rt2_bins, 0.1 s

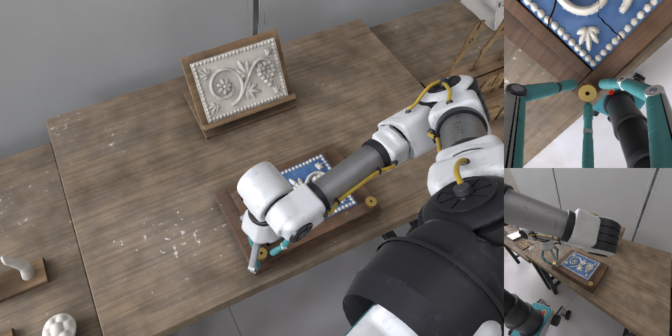R 312 -177 60, 0 0 -100, -100 5 0, 38, tips 0 -25 199, 22 13 199, -22 13 199. Base. Camera 51 97 997, 40 -37 -84, -68 -73 0

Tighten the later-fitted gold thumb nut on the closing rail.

0 128 128 128 128 128 167 200 128 128 128 128 128 128 128 128 128 128 128 128
